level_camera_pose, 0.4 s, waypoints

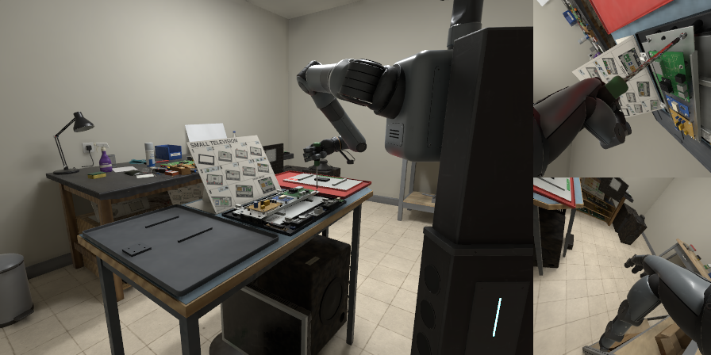R 983 187 1140, 0 100 0, -20 0 98, 96, tips 17 -26 116, 31 121 114, 6 122 115, -20 122 111. L 158 187 1178, -73 19 -66, 63 -21 -75, 0, tips 23 -35 94, 25 -44 67, 6 -39 65, -13 -38 59. Base. Camera 370, 0 22 98, 100 1 0
R746547535500600500480500598096t500500500i500500500m500500500r500500500 L539547545427519434563479425000t500500500i500500500m500500500r500500500 B500500500

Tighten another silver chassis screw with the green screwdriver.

R746547535500600500481500598096t500497498i500500501 L540547545427518434563481425000t500499500i500499497m500499494r500499498
